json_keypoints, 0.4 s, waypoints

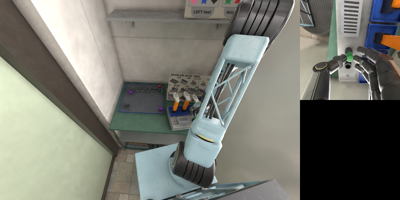R 402 -312 140, 4 0 -100, 99 -9 4, 17, tips 0 -21 177, 30 28 178, 0 19 179, -30 27 178. Base. Camera 15 186 952, 62 -14 -77, -22 -98 0
{"arm": {"points": [396.6, -311.2, 260.1, 383.8, -310.0, 139.4, 420.2, -313.4, 141.0], "thumb": [0.0, -21.2, 176.9], "index": [30.3, 27.7, 177.7], "middle": [0.0, 18.7, 179.4], "ring": [-30.3, 27.4, 177.8]}, "base": [0.0, 0.0, 0.000]}

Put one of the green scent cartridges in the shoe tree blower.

{"arm": {"points": [395.3, -307.9, 253.9, 389.9, -307.4, 133.6, 411.6, -309.4, 134.6], "thumb": [0.0, -12.9, 174.4], "index": [30.3, 27.8, 177.7], "middle": [0.0, 6.3, 175.1], "ring": [-30.3, 27.5, 177.8]}}
